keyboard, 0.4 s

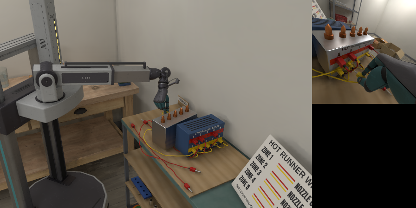R 73 933 1608, 27 95 -16, -47 -2 -88, 0, tips 20 40 122, 16 61 122, 7 33 70, -8 29 64, -17 31 56. Base. Camera 1884, 1 48 88, 100 -1 0

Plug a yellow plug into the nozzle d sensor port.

> a15 f2 s19 e9 thumb -4 -16 12 index -4 15 10 middle 0 -1 -1 ring 0 0 -1 little -1 1 -1
